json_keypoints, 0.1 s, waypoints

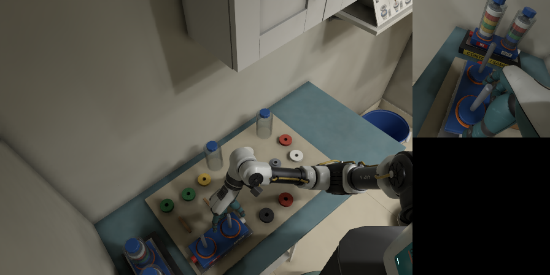R 435 -235 960, -15 26 -95, 86 51 0, 62, tips 15 -6 124, 15 99 125, 6 44 67, -10 40 59, -22 40 54. Base. Camera 372 165 1965, 12 -59 -80, -99 -5 -12
{"arm": {"points": [453.1, -265.7, 1074.3, 400.1, -255.5, 959.5, 470.8, -214.0, 959.8], "thumb": [15.1, -5.6, 124.4], "index": [14.8, 98.6, 125.3], "middle": [6.3, 44.2, 66.7], "ring": [-9.9, 39.9, 58.8], "little": [-21.6, 40.0, 53.5]}, "base": [0.0, 0.0, 0.000]}

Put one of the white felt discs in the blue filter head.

{"arm": {"points": [453.6, -267.5, 1104.8, 400.1, -256.6, 990.6, 469.8, -215.6, 990.5], "thumb": [14.7, -5.0, 124.5], "index": [14.9, 98.9, 125.2], "middle": [6.3, 44.3, 69.9], "ring": [-10.4, 40.8, 62.6], "little": [-21.4, 40.0, 55.2]}, "base": [-0.1, -0.1, 0.000]}
